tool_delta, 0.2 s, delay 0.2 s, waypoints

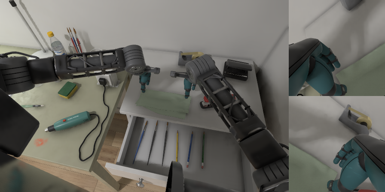R 154 601 460, -4 99 -17, 21 17 96, 40, tips 15 20 124, 21 74 125, 4 75 125, -12 75 122. L -29 596 495, -5 98 -20, -22 -20 -95, 40, tips 15 -19 124, 21 -74 125, 4 -75 125, -12 -75 122. Base. Camera 1523, -4 80 59, 100 5 0

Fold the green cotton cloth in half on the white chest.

R504517531482500501499t501500500i500500500m500500500r500499500 L505478533521500501501t500500500 B499500500
